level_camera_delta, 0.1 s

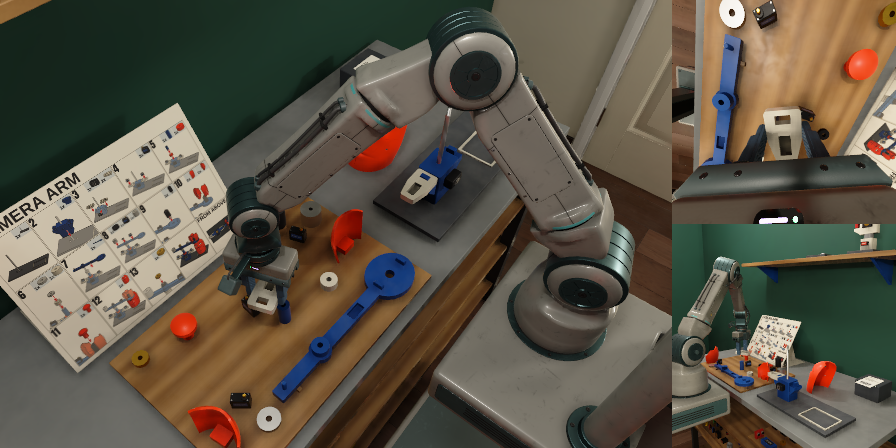R -119 836 519, 0 100 0, -95 0 32, 47. Base. Camera 946, 0 78 63, 100 0 0

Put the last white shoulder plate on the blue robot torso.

R536476542500505499490 B500500500
